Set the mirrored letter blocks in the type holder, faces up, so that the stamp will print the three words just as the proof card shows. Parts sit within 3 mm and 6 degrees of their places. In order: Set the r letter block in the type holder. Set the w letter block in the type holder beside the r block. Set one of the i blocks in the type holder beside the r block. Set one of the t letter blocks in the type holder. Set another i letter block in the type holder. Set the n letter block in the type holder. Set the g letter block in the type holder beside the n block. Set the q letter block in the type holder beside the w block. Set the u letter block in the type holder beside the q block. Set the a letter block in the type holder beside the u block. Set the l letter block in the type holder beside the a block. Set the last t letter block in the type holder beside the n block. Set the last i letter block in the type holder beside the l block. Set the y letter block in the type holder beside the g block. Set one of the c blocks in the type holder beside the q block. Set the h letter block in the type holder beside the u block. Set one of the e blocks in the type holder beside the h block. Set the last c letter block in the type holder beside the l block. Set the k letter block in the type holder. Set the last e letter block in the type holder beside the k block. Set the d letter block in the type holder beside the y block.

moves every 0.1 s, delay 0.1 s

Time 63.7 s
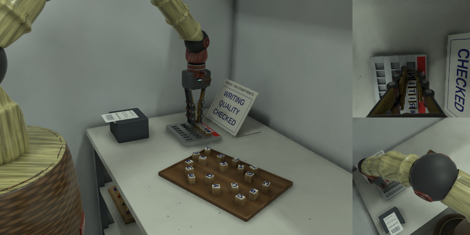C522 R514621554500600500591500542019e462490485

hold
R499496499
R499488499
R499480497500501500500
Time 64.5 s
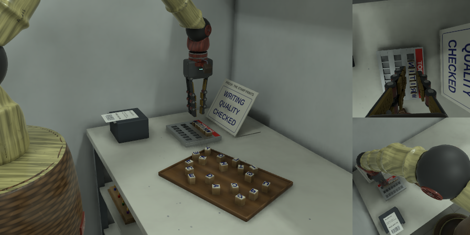C522 R516608548501600500593499536024e460482481

R517487451500518500500
R517491450500518500500
R517496449499518501500
R517497449499518500500
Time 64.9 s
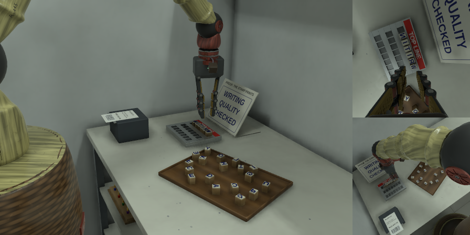C522 R523604528501600501599499511024e463472469

R517498449499519500500
R517498449500519500500
R518497449500518500500
R517498449499518500500
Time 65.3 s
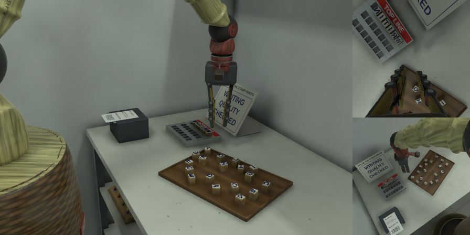C522 R531604507500600501599500483024e466468458

R517499450499518500500
R517499451499518500500
R516500453499517500500
R515503455499516499500
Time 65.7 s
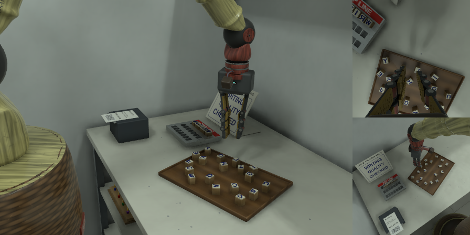C522 R539604486500600501591500458024e470465448

R514506459499515499500
R512508463500514500500
R510512468500512500500
R509515474499509500500
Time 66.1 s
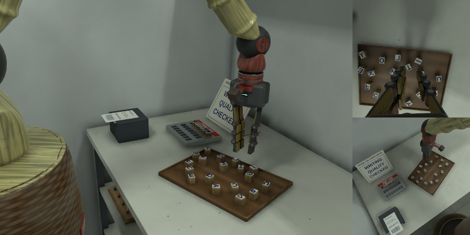C522 R545608470500600501580501439024e474466440

R506517482499506499500
R502518490500504499500
R500514495
R499509498
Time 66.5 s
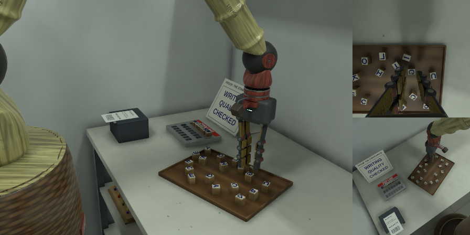C522 R547616463500600501574500433024e479470437

R499504499
hold
hold
hold
hold
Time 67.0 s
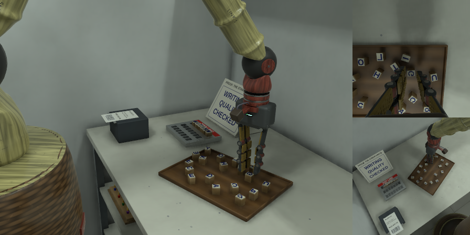C522 R547618463501600500574500433024e480472437

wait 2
R499502499
R499506499500499500500
R499509499
R500507499500499500485
R499504498
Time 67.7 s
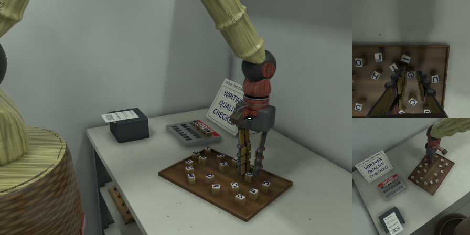C522 R548621463500600500575500434024e481474438

hold
R499498499
hold
hold
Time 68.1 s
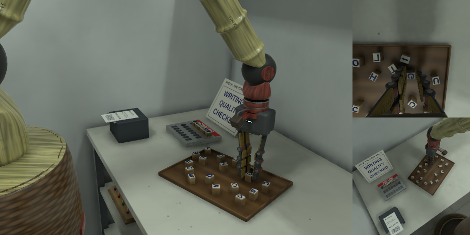C522 R548622463500600500575500434020e482474438

hold
hold
R499496499
R499489499
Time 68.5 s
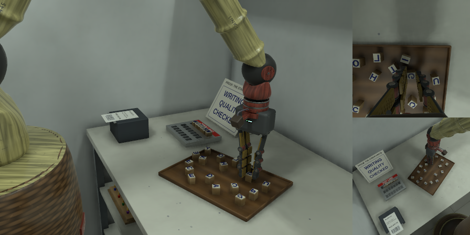C522 R548622463500600500575500434019e482475438

R499479500500501500500
R496468507500505500500
R492462517500511500500
R487466531500519500500
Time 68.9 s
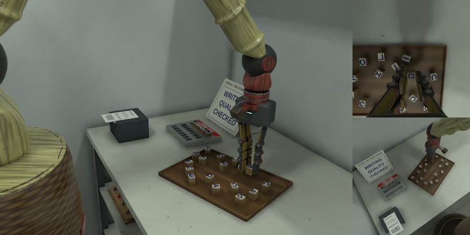C522 R547615464501600500573500432019e478470437

R484475543500526501500
R481485549500530501500
R481491550500531500500
R480495550500531500500
